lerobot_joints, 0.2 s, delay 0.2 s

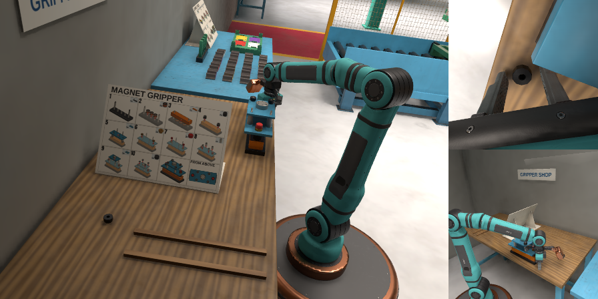R joints 62 -9 118 2 71 0, 295 -424 21, 2 2 -100, 89 45 3, 45. Base. Camera 623 1075 745, -9 -85 -52, -99 4 11
{"j1.pos": 61.9, "j2.pos": -8.9, "j3.pos": 118.3, "j4.pos": 1.7, "j5.pos": 71.0, "j6.pos": 0.5, "grip.pos": 41, "forward.pos": 0.0, "left.pos": 0.0, "turn_left.pos": 0.0}

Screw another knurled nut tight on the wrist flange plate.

{"j1.pos": 61.4, "j2.pos": -8.8, "j3.pos": 119.4, "j4.pos": -0.1, "j5.pos": 69.3, "j6.pos": 1.1, "grip.pos": 5, "forward.pos": -0.1, "left.pos": 0.2, "turn_left.pos": 0.0}
